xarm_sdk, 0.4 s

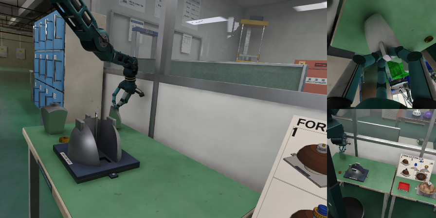R 385 416 128, -44 -2 -90, -76 -52 39, 9, tips 0 -6 153, 21 12 152, -7 4 152. Base. Camera 277 -704 334, 31 93 -18, 95 -30 11
arm.set_servo_cartesian([384.9, 415.9, 128.1, 156.6, 12.5, -60.8])
arm.set_gripper_position(50)
arm.move_thumb(0.0, -5.5, 152.7)
arm.move_index(20.7, 11.9, 152.2)
arm.move_middle(-7.4, 4.3, 152.0)
base.move(0.0, 0.0, 0.0)

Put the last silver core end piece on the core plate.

arm.set_servo_cartesian([385.0, 415.4, 132.9, 156.6, 12.5, -60.8])
arm.set_gripper_position(118)
arm.move_thumb(0.0, 19.9, 135.4)
arm.move_index(-9.6, -5.8, 132.8)
arm.move_middle(21.6, -12.3, 128.4)
base.move(0.1, 0.0, 0.0)
